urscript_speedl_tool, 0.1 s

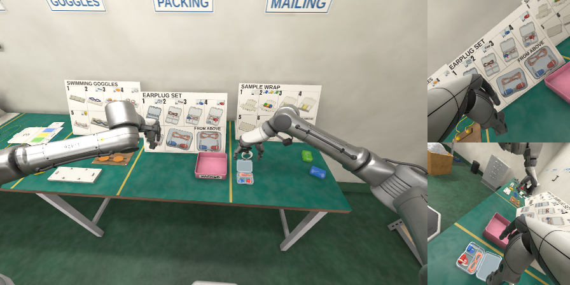R 142 525 463, 0 100 -1, -100 0 8, 55, tips 11 2 134, 16 100 136, 7 47 80, -11 43 71. L -239 472 500, 0 100 0, -7 0 -100, 6, tips 17 -35 123, 19 -67 124, 7 -47 80, -11 -44 71. Base. Head 3 43. Camera 627, 0 68 73, 100 0 0

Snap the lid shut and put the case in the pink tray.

speedl(in_tool([-0.063, 0.000, 0.068, 0.00, 0.52, 0.08]), a=5) # right
rq_move(120) # right
set_thumb([0.000, 0.000, 0.000]) # right
set_index([0.000, 0.000, 0.000]) # right
set_middle([0.000, 0.000, 0.000]) # right
set_ring([0.000, 0.000, 0.000]) # right
speedl(in_tool([0.000, 0.000, 0.000, 0.00, 0.00, 0.00]), a=5) # left
rq_move(240) # left
set_thumb([0.000, 0.000, 0.000]) # left
set_index([0.000, 0.000, 0.000]) # left
set_middle([0.000, 0.000, 0.000]) # left
set_ring([0.000, 0.000, 0.000]) # left
set_base([0.000, 0.000, 0.00])
set_head([0.00, 0.00])
